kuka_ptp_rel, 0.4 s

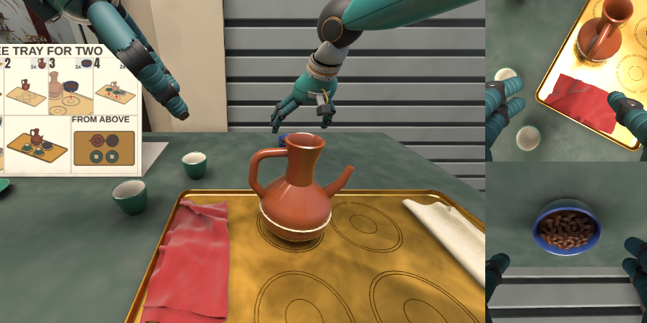R joints 92 38 -91 60 79 -51 -45, 692 -148 86, 47 4 -88, -8 100 0, 115, tips 0 -67 146, 12 66 147, -12 66 147. L joints 88 69 -71 119 -87 56 -85, 442 87 211, 21 -46 -86, -91 -42 0, 84, tips 0 51 145, 12 -50 147, -12 -50 147. Torso joints 480. Base. Head 0 30. Camera 198 0 260, 87 0 -50, 0 -100 0

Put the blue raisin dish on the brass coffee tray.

R: PTP_REL {A1 -3.56, A2 -5.09, A3 0.84, A4 -8.88, A5 0.23, A6 2.75, A7 -4.31}
R: GRIP(110.3)
R: SET_thumb({thumb_x 0.0, thumb_y 4.8, thumb_z 0.8})
R: SET_index({index_x 0.0, index_y -2.5, index_z 0.5})
R: SET_middle({middle_x 0.0, middle_y -1.9, middle_z 0.4})
L: PTP_REL {A1 0.01, A2 0.03, A3 0.01, A4 0.07, A5 -0.02, A6 0.00, A7 0.05}
L: GRIP(83.9)
